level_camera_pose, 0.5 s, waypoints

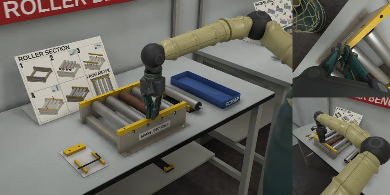R 21 666 1127, 0 100 1, -91 -1 40, 9. Camera 783, 0 47 88, 100 1 0
R505667532500600501409499540009

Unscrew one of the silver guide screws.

R508667532500600500420500441000
